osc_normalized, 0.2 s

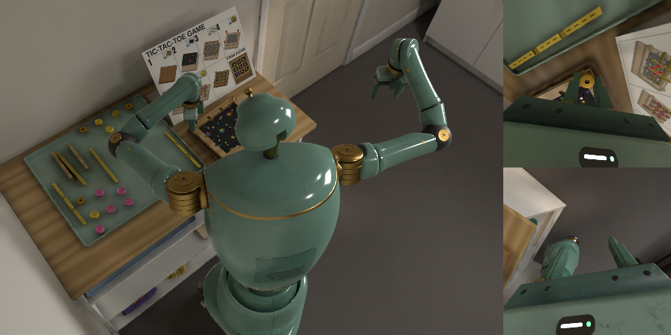R 405 -509 204, 0 0 -100, -17 -99 0, 75. L 512 170 62, 0 0 -100, 98 -18 0, 25. Base. Camera -499 257 1386, 50 -17 -85, -23 -97 5

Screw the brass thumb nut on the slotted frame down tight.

[0.000, 0.000, 0.000, 0.000, 0.000, 0.000, -0.37, 0.005, 0.000, 0.000, 0.000, 0.000, -0.137, 0.62, 0.000, 0.000, 0.000]
